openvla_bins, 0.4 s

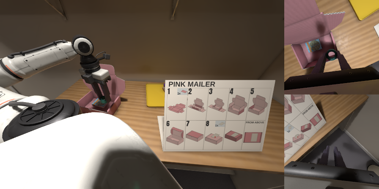R 391 242 185, 26 56 79, 58 57 -59, 20. L -200 21 504, 4 75 65, 90 25 -34, 45. Base. Head 54 38. Camera 1263, 0 -79 -61

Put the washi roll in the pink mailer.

128 128 128 128 128 128 40 63 132 154 128 105 112 70 128 128 128 128 128
